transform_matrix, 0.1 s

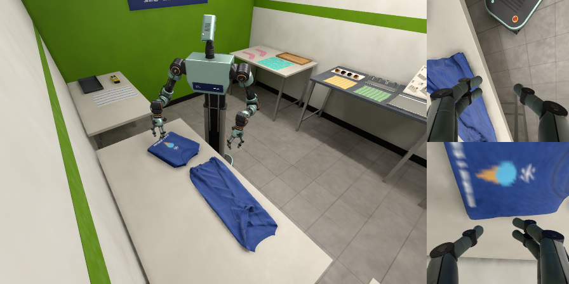R 417 -315 958, 32 -1 -95, 31 95 9, 49, tips 0 -34 146, 12 33 147, -12 33 147. L 341 253 908, 23 -11 -97, -50 84 -22, 53, tips 0 36 145, 12 -34 147, -12 -35 147. Base. Camera 1403 358 1895, -72 -18 -67, -24 97 0
right matrix: -0.895 0.309 0.321 0.417 0.322 0.947 -0.013 -0.315 -0.307 0.092 -0.947 0.958; gripper: 0.049; thumb: 0.000 -0.034 0.146; index: 0.012 0.033 0.147; middle: -0.012 0.033 0.147
left matrix: -0.832 -0.503 0.235 0.341 -0.537 0.836 -0.113 0.253 -0.139 -0.220 -0.965 0.908; gripper: 0.053; thumb: 0.000 0.036 0.145; index: 0.012 -0.034 0.147; middle: -0.012 -0.035 0.147
base: 0.000 0.000 0.000

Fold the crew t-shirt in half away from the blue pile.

right matrix: -0.866 0.404 0.296 0.437 0.425 0.905 0.007 -0.312 -0.265 0.132 -0.955 0.956; thumb: 0.000 -0.033 0.146
left matrix: -0.763 -0.600 0.241 0.348 -0.638 0.758 -0.134 0.245 -0.102 -0.256 -0.961 0.901; gripper: 0.054; index: 0.012 -0.035 0.147
